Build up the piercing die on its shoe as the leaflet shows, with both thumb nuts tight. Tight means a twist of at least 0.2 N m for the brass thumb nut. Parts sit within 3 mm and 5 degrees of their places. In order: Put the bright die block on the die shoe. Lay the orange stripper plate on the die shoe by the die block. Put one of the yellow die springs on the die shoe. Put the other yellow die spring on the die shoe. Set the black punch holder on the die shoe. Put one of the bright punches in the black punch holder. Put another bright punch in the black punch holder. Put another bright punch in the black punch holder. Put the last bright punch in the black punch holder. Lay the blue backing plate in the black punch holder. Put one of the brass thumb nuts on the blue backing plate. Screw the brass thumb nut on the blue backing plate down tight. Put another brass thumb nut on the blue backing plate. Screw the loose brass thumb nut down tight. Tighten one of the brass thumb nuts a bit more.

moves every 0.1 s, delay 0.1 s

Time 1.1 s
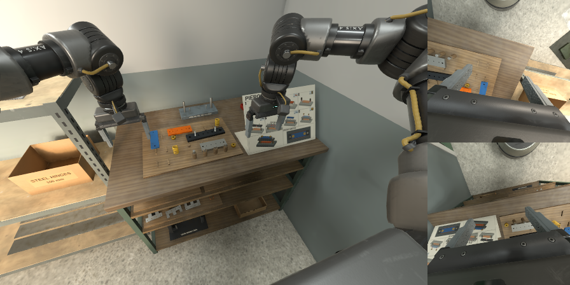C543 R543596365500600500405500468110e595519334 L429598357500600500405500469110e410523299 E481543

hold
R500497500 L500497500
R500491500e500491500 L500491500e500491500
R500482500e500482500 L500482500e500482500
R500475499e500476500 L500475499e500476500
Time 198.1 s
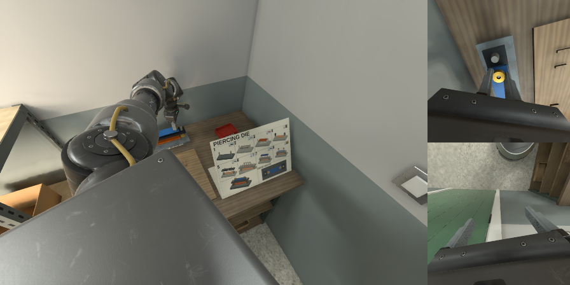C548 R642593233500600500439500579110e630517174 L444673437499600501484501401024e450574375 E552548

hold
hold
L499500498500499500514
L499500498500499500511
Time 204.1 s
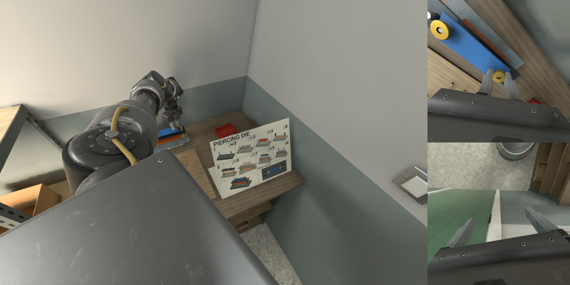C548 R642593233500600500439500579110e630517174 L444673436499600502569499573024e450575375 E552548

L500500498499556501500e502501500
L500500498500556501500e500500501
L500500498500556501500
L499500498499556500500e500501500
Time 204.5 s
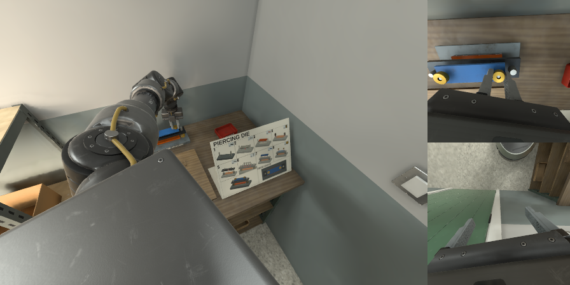C548 R642593233500600500439500579110e630517174 L444673436499600502600501503024e450575375 E552548

L499500498499556500500e501503499
L499500498500555500500e500503499
L499500498500555500500e500501500
L499500498500556501500e500500500
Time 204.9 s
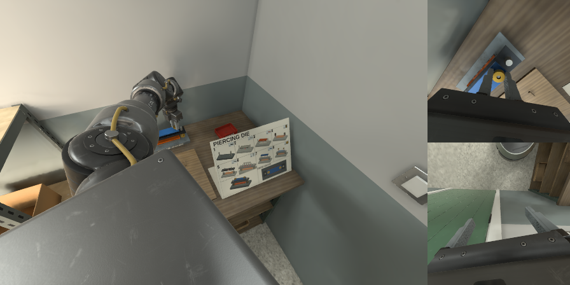C548 R642593233500600500439500579110e630517174 L444673436500600501573501431024e450575375 E552548

L499500498500556501500e500501500
L499500498500555501500
L499500498499552501500
L499500498499534501500
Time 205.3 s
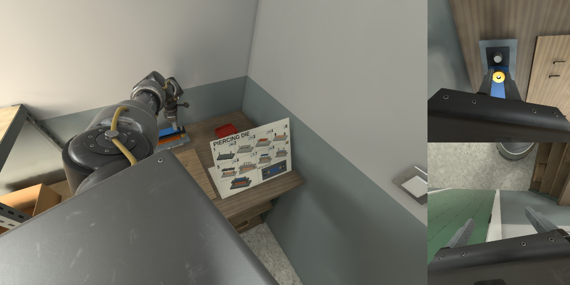C548 R642593233500600500439500579110e630517174 L444673436500600501502501400024e450575375 E552548

hold
L499500498500502500500
hold
hold
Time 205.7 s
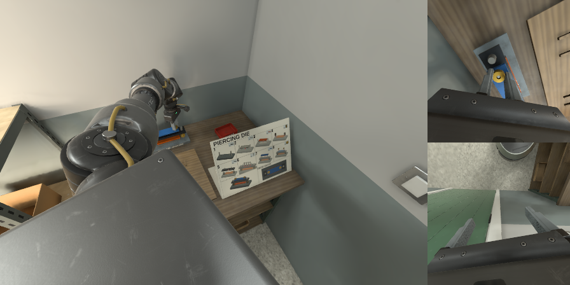C548 R642593233500600500439500579110e630517174 L444673436500600501472501404024e450573375 E552548

hold
L499500498500500500515
L499500498500500500511
hold
L499500499
hold
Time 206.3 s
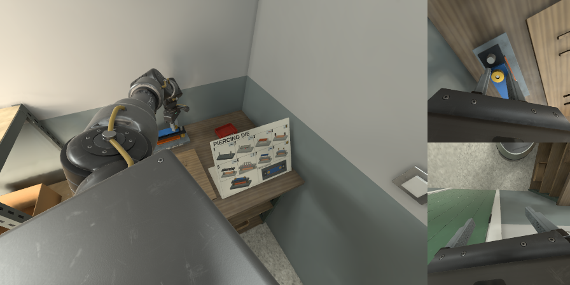C548 R642593233500600500439500579110e630517174 L444673436499600501472501404035e449573375 E552548

hold
L501500500500488500500
L501500500500467500500
L500500500500451500500
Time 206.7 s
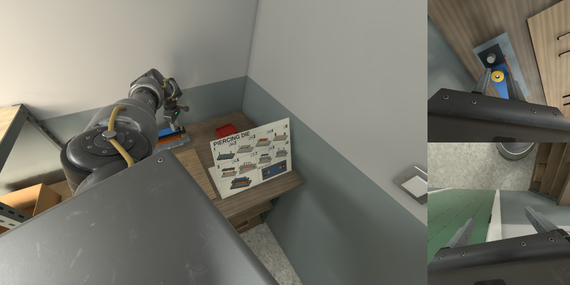C548 R642593233500600500439500579110e630517174 L444673436500600501477501403035e449573375 E552548

L499500500500445500500
L500499501500445500500
L501499501500444500500
L501500500500444500500
